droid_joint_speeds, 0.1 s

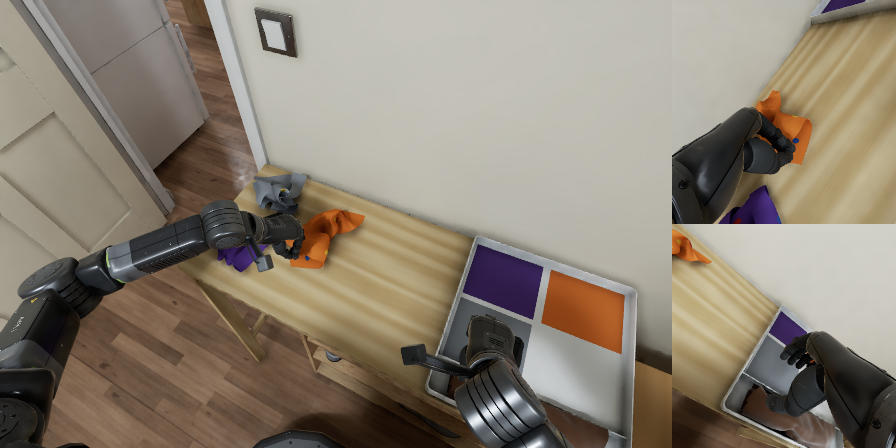R joints 55 55 -53 130 42 -87 59, 435 -206 973, 5 0 -100, 100 4 5, 58, tips 15 10 124, 21 83 125, 4 83 126, -12 83 121, -27 86 109. L joints 47 49 -51 106 50 -65 23, 505 205 892, 1 0 -100, -92 40 -1, 0, tips 14 -42 124, 23 -50 125, 6 -52 125, -10 -41 63, -22 -40 57. Torso joints 312. Base. Camera 182 -123 1613, 50 31 -81, 47 -88 -5

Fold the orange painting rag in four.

[0.00, 0.00, 0.00, 0.00, 0.00, 0.00, 0.00, 0.40, 0.000, 0.000, 0.000, 0.000, 0.000, 0.000, 0.000, 0.000, 0.000, 0.000, 0.000, 0.000, 0.000, 0.000, 0.000, -0.12, 0.05, 0.00, 0.05, -0.14, 0.05, 0.16, 0.69, 0.002, 0.051, -0.003, -0.009, -0.036, 0.005, 0.000, -0.033, -0.003, 0.000, 0.000, 0.000, 0.000, 0.000, 0.000, 0.000, 0.000, 0.000, 0.00]
